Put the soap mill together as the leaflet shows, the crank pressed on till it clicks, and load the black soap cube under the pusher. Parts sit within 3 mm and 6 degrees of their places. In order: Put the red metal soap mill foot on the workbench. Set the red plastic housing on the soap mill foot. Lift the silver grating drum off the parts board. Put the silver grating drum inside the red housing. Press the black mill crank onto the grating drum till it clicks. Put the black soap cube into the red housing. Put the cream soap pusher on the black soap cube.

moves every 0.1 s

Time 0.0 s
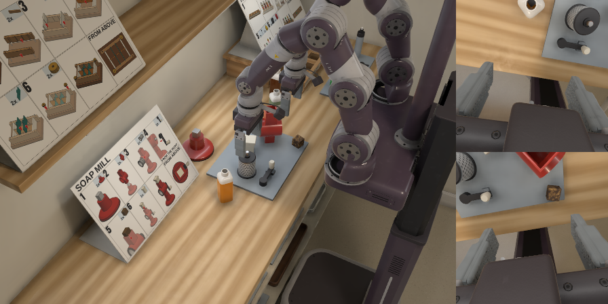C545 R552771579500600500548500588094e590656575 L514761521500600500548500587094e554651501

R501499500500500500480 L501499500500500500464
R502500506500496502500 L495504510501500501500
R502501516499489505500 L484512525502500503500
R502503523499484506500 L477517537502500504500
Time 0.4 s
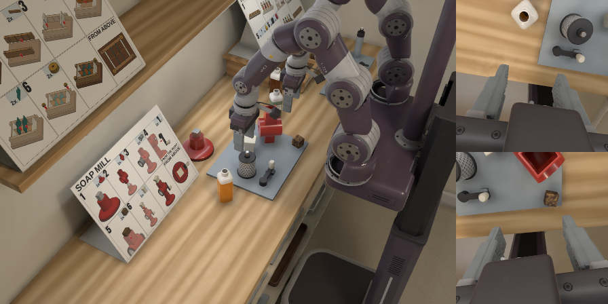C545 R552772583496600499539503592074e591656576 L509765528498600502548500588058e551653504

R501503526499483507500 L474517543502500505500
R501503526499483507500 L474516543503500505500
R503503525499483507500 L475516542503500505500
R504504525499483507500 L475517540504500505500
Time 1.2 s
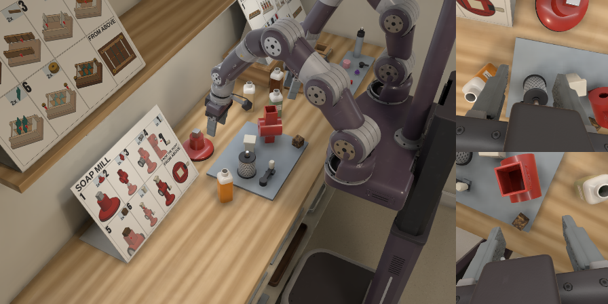C545 R553776605478597488489510599074e595660591 L487780562486599507548500588058e534673525

R502503525499483507500 L474518542504500506500
R503503524499482507500 L474519541504500505500
R503503524499482507500 L474519540503500505500
R502504524500483507500 L478522534503501505500
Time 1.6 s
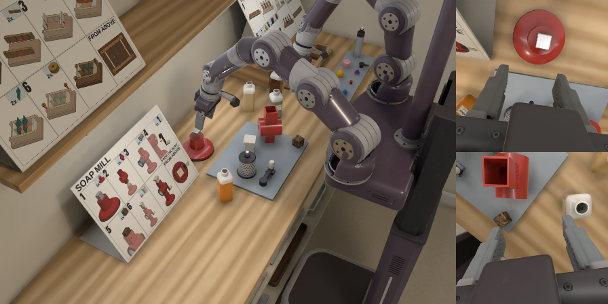C545 R553777616473594480464510593074e597665599 L476788579480597511548500588058e529687535

R502503523500484507500 L483528524
R503503523499483507500 L488527514502500502500
R503502523499483507500 L493521506
R503502523500483507500 L497512502
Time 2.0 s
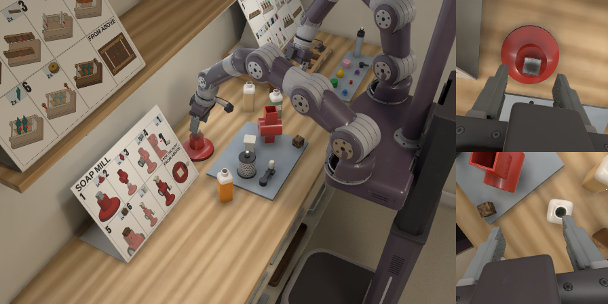C545 R554779626469591471441506581074e598671608 L472799584478597512548500588058e526700539

R503502523500483507500
R503503522499484507500 L501500499
R503503522499484507500
R503501516500488505500
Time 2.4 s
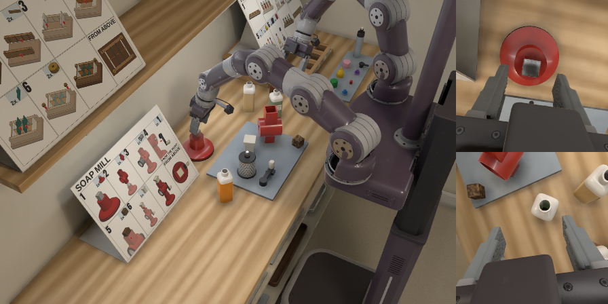C545 R555780636469587462423501564074e598678617 L472799585478597513548500588058e525702539

R502500507500494502500
L500499498
hold
hold
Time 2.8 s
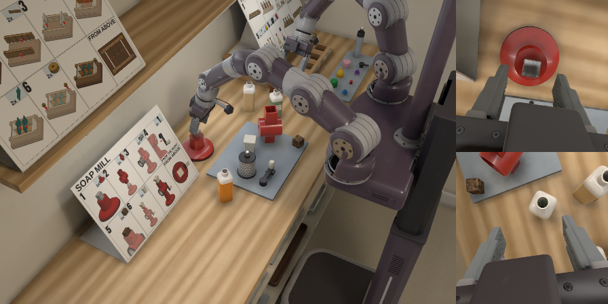C545 R555780637469587461422500562074e598679619 L471799585478597513548500588058e525702539

hold
hold
R501498497 L501498498
hold
hold
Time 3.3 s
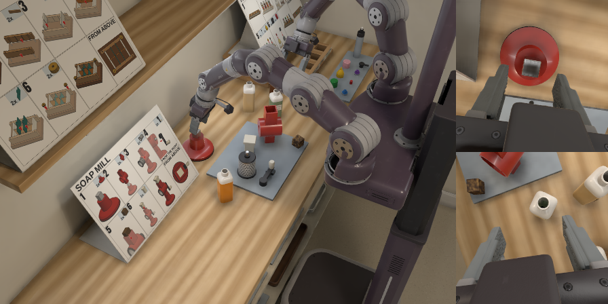C545 R555780636469587461422500562074e598679619 L472799585478597513548500588058e525701539

hold
R500499499
L500502499
L497512500500499501500
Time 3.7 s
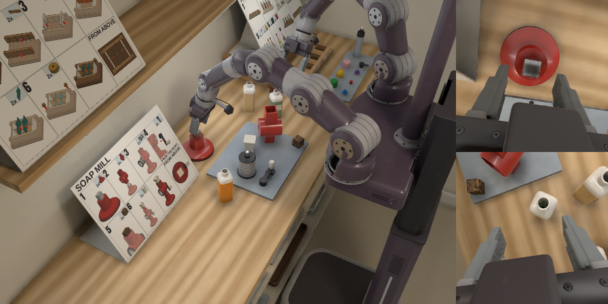C545 R555780636469587461422500562074e598679619 L471800585478597513548500588058e525702539

L495521501500498501500
L495521501
L496514501
L498507500
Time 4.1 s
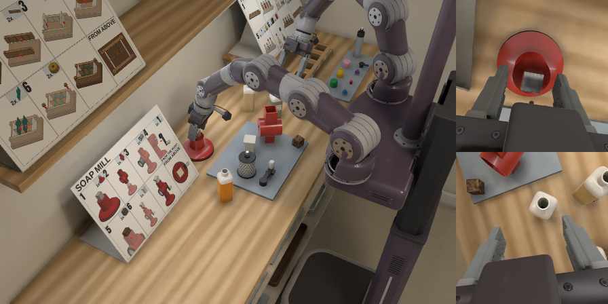C545 R555780636469587461422500562074e598679619 L469808585477597512547500588058e524710540

L500503500
hold
L500500499
hold
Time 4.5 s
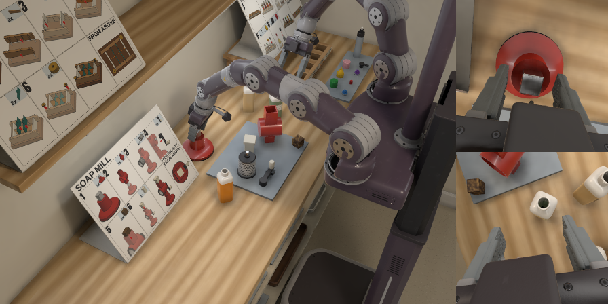C545 R555780636469587461422500562074e598679619 L469809586477597512547500588058e524711541

hold
L501499499500500500460
L501499499500500500460
L501498499500500500460
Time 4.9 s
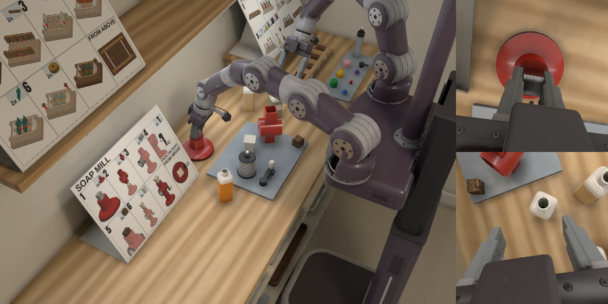C545 R555780636469587461422500562074e598679619 L469809586477597512547500588024e524711541

L501498499501500500476
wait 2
L501498499500499500500
hold
R501500499 L500497499
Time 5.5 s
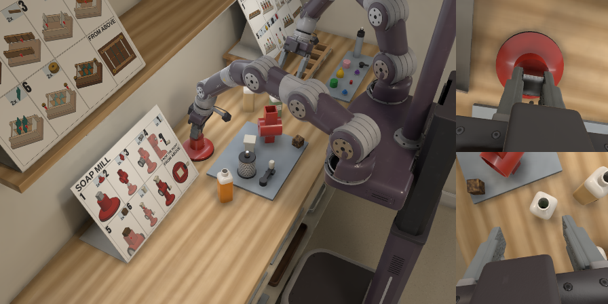C545 R555780636469587461422500562074e598679619 L469809586477597512547500588024e524711541

R501504499 L500491499
R502508499 L501484501
L504478506
L509475514
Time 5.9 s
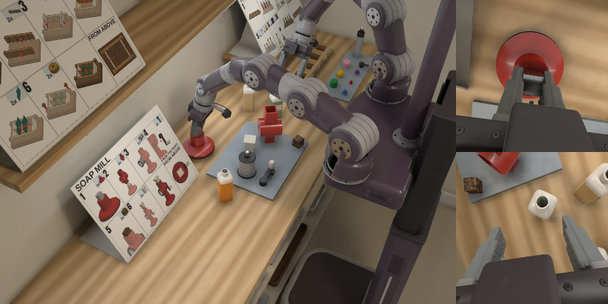C545 R555783637469587461422500562074e598680620 L470806587478597511546500589024e524709541

L520475525
L527482534501501501500
L529489540
L526494536
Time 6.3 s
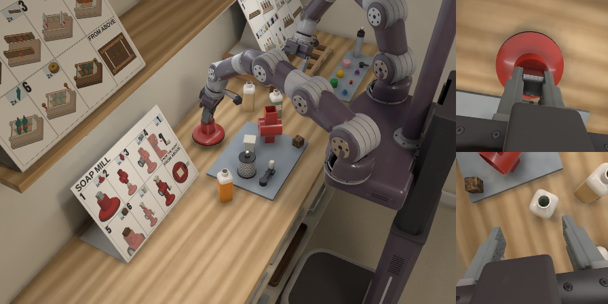C545 R556782637469587461422500562074e598680620 L480802602478597511547501588024e531710547

L515493521501501501500
hold
L500492497
hold
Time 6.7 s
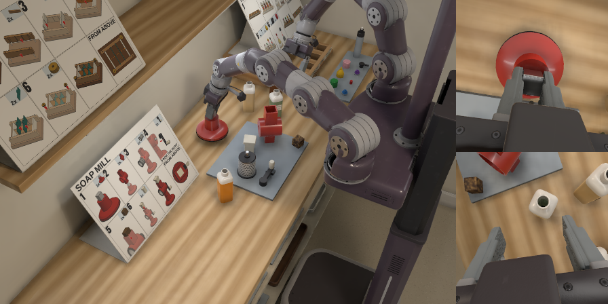C545 R555782636469587461422500562074e598680620 L482802605478597512547500588024e533712550

hold
hold
R502499499 L502492499
R502499499
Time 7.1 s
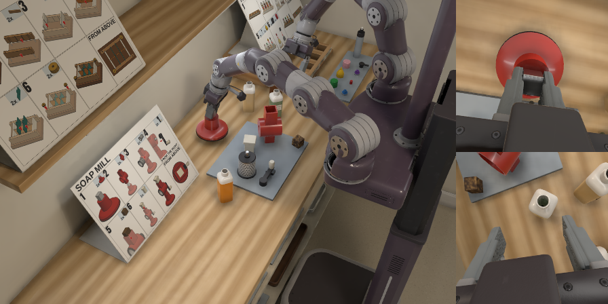C545 R556783637469587461422500562074e598680620 L483802606477597512548500588024e533712550

R502499498
hold
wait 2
L501494498
L501496498
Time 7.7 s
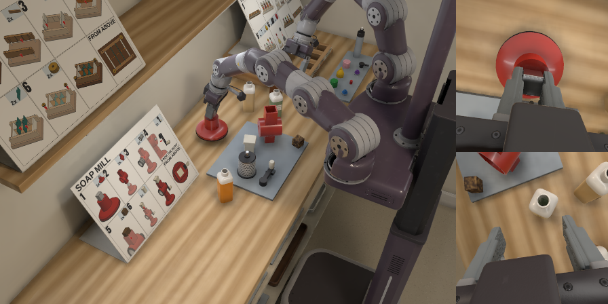C545 R556783637469587461422500562074e598680620 L482802606477597512548500588024e533712550

L502498497
L502499497
L502499497
L501499498
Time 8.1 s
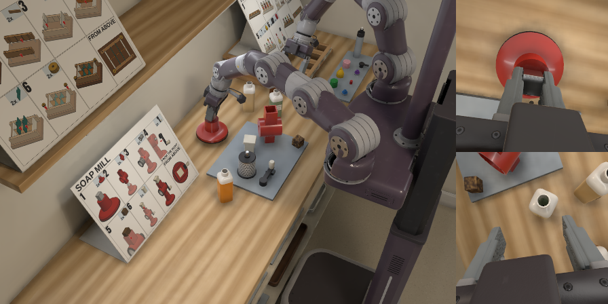C545 R556783637469587461422500562074e598680620 L482805605477597512547500588024e533714550

L501498498
L501498498
L502498497
L502499497
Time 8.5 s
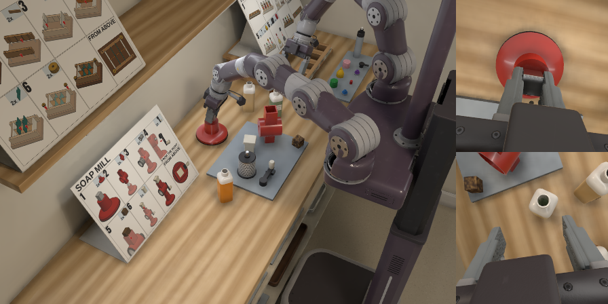C545 R556783637469587461422500562074e598680620 L482807605477597512548500588024e533716550

L502499498
L502498498
L502497498
L501499498
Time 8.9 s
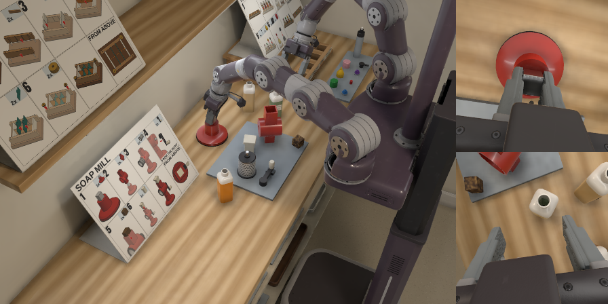C545 R556783637469587461422500562074e598680620 L482809605477597512548500588024e533718550

L501500498
L502493498
hold
hold
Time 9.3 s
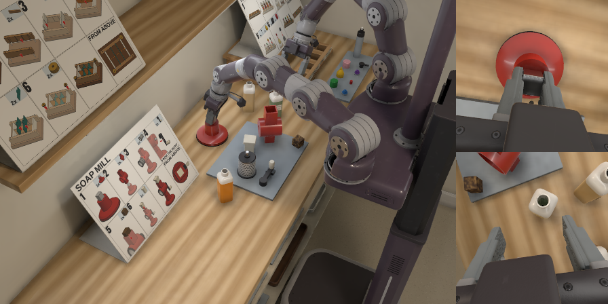C545 R556783637469587461422500562074e598680620 L482809605477597512547500588024e533717550

hold
hold
hold
L500499499500500500534
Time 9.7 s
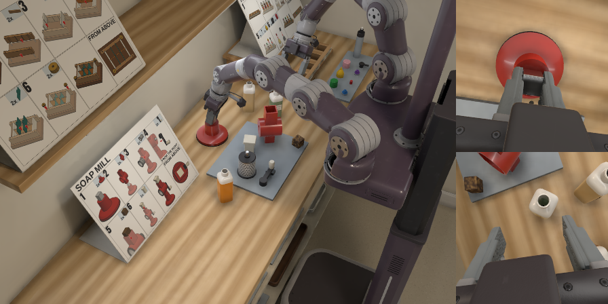C545 R556783637469587461422500562074e598680620 L482808605477597512547500588029e533717550

hold
hold
hold
hold
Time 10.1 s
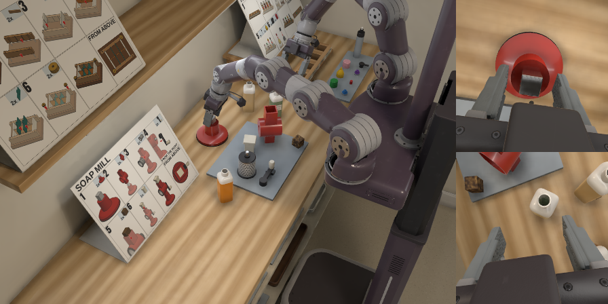C545 R556783637469587461422500562074e598680620 L482809605477597512547500588058e533718550

hold
L502494496
L505481494
L505472488501502500530
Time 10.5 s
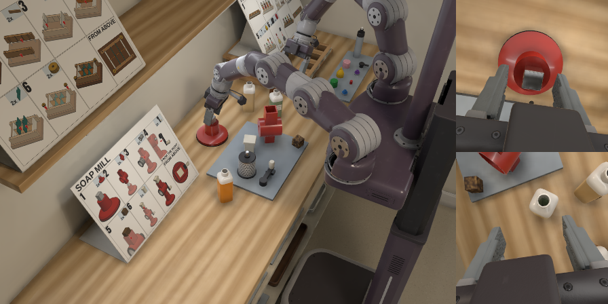C545 R556783637469587461422500562074e598680620 L483804604477597512548500588058e533714550

L500472477501504500500
L493478464501506499500
L488483457502508499500
L486487454502509499500
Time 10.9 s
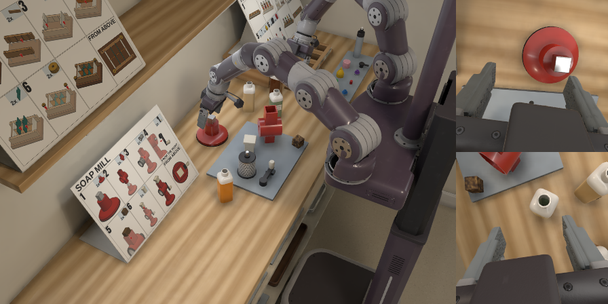C545 R556783636469587461422500562074e598680620 L480796590479596518556497583088e531698542

L485487453502509500500
L486486452502509500500
L486486453502508500500
L486486453502508499500
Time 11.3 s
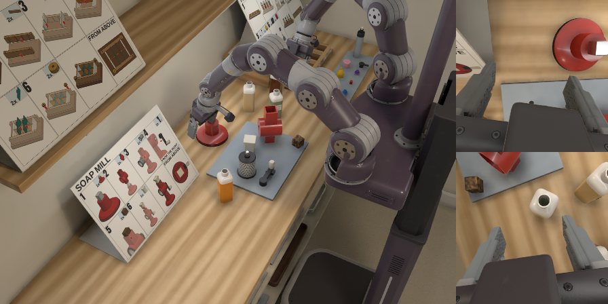C545 R556783637469587461422500562074e598680620 L474790571481595524566495575088e526687530

L487487453502509499500
L490490461501507500500
L495495477501504500500
hold
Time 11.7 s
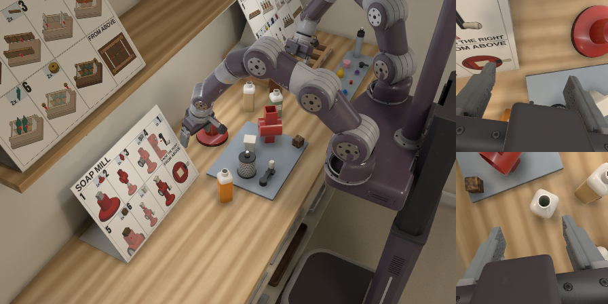C545 R556782636469587461422500562074e598680620 L471787558484595528572493569088e523683519

L500499499
hold
R501497499 L501498499
R501491498e499493500 L501492499e499493502
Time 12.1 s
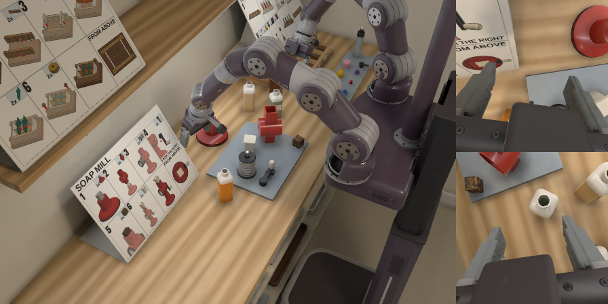C545 R556782636469587461422500562074e598680620 L470787559484595527572493569088e523683519

R501483498e499485501 L501483499e499484502
R500477499e499478501 L501476499e499478501
R501475500e499477501 L501475499e500477501
R501476499e499477501 L501476499e499478501
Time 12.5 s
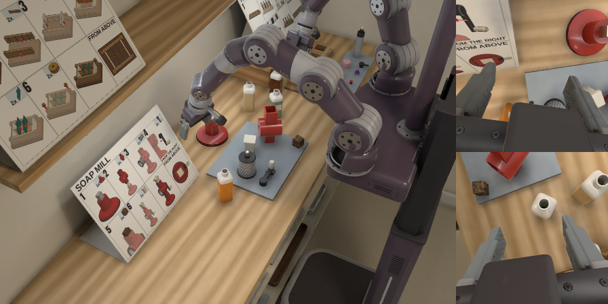C545 R556773637469587461422500562074e598672620 L470777559484595527572493569088e523674519

R500482499e499483501 L501482499e499484501
R500490499 Le500493501
hold
L500499499
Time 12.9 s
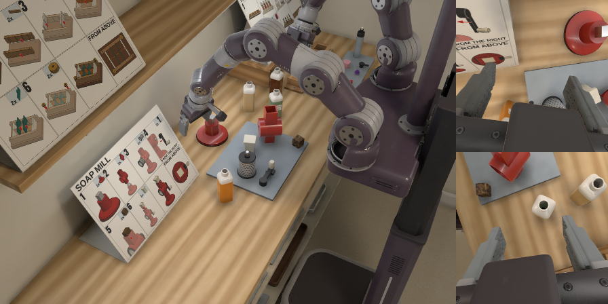C545 R556769637469587461422500562074e598667620 L471775559484595527572493569088e523670519

hold
hold
hold
B498498505
B495494515
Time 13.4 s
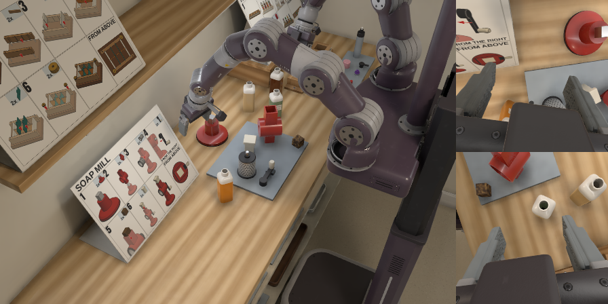C545 R556769636469587461421500562074e598667620 L470774558484595527572493569088e523670519

B491488527
B488482538
B484478548
B481474558
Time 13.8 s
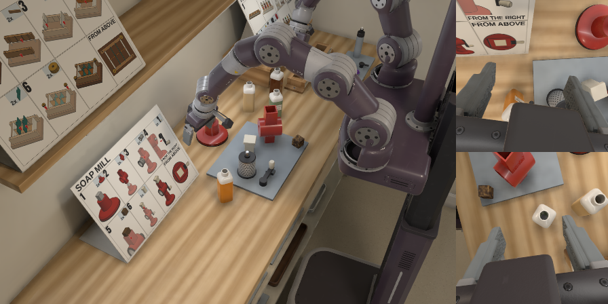C545 R552769633473587458417500555074e595667621 L474774548481595526566493575088e531670513

B479470566
L501499499 B477466573
B476464578
B475463580
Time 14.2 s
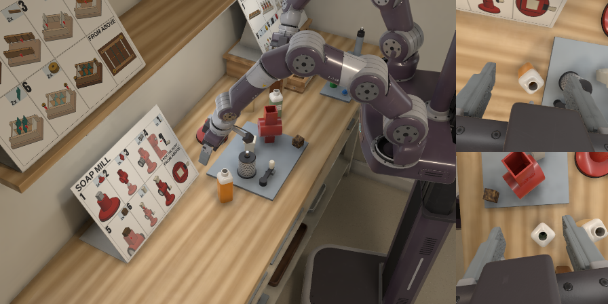C545 R544769625483587453406500535074e589667622 L487774524476595521547493588088e549670503

B475462582
B475462582
B475463581
B476465576
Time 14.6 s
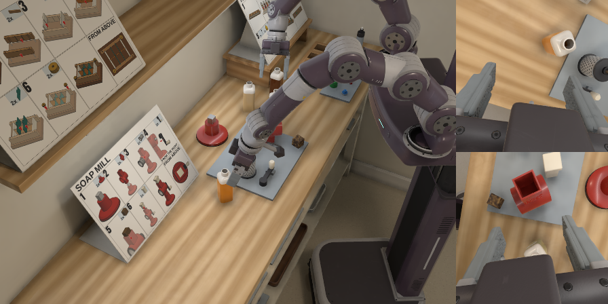C545 R538769614494587450401500512074e582667622 L506774503472595515525493596088e572670497

B478468570
B480471563
B483476554
B486480544
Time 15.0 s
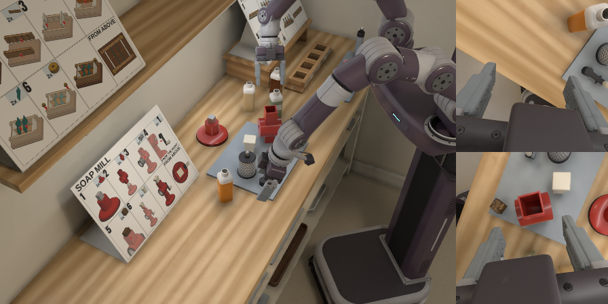C545 R536769606503587450400500494074e577667621 L525774491470595509507493599088e590670496

B489485533
B493490522
B497496510
hold
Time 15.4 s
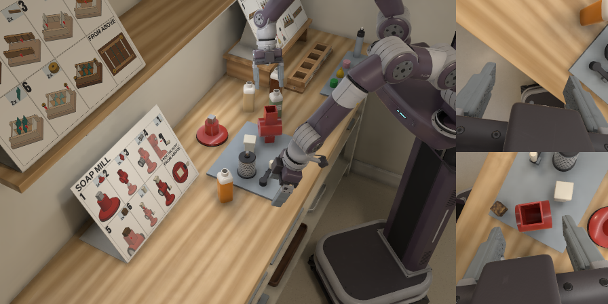C545 R535769602507587450401500487074e575667620 L532774487469595507500493600088e596670497

hold
hold
hold
hold
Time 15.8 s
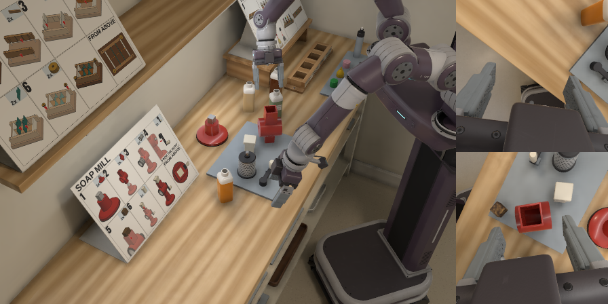C545 R535769602507587451401500487074e576667620 L532774486469595507500493600088e596670497

R504517501500501500500
R505533500500502500500
R505535498
R504524496
